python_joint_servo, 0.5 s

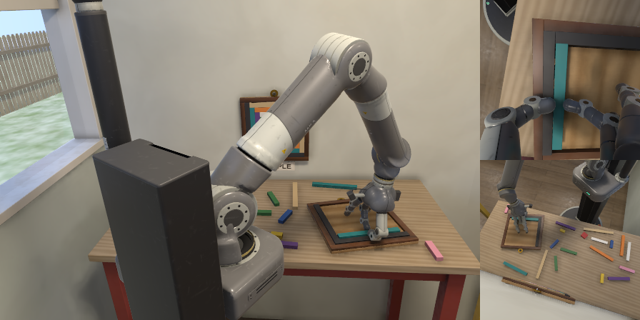R joints 25 43 12 102 -15 48 -74, 572 -115 882, -6 13 -99, 68 73 5, 12, tips 0 -20 158, 30 106 170, 0 15 161, -30 106 170. Torso joints 805. Base. Camera -383 -481 1573, 66 63 -40, 67 -74 -6
arm.servo_j([0.438, 0.744, 0.204, 1.784, -0.262, 0.841, -1.295])
arm.gripper.move(0.012)
arm.move_thumb(0.000, -0.020, 0.158)
arm.move_index(0.030, 0.106, 0.170)
arm.move_middle(0.000, 0.015, 0.161)
arm.move_ring(-0.030, 0.106, 0.170)
torso.move(0.805)
base.move(0.000, 0.000, 0.000)

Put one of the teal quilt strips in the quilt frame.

arm.servo_j([0.438, 0.745, 0.204, 1.783, -0.263, 0.842, -1.295])
arm.gripper.move(0.017)
arm.move_thumb(0.000, -0.023, 0.158)
arm.move_index(0.030, 0.106, 0.171)
arm.move_middle(0.000, 0.018, 0.161)
